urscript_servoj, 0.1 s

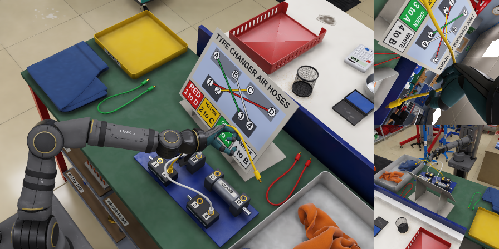R joints 131 -42 99 99 -48 -20 9, 637 -162 283, 51 -81 -29, 85 52 5, 14, tips 15 21 90, 14 58 92, 5 37 62. Torso joints 534. Base. Camera 36 -594 1315, 41 45 -80, 77 -63 4
servoj([2.2815, -0.7355, 1.7196, 1.7214, -0.8353, -0.3444, 0.1591])
rq_move(211)
set_thumb([0.015, 0.021, 0.090])
set_index([0.014, 0.058, 0.092])
set_middle([0.005, 0.037, 0.062])
set_torso([0.534])
set_base([0.000, 0.000, 0.0000])

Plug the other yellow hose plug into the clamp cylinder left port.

servoj([2.2832, -0.7325, 1.7228, 1.7198, -0.8386, -0.3413, 0.1619])
set_thumb([0.014, 0.020, 0.091])
set_index([0.014, 0.058, 0.091])
